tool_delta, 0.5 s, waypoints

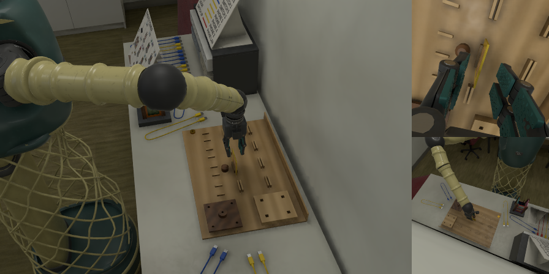R 58 1124 1091, 0 100 0, 98 0 17, 40. Base. Camera 2068, -3 70 72, 100 5 0

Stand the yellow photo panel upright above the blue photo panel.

R501499537500501500500 B500500500
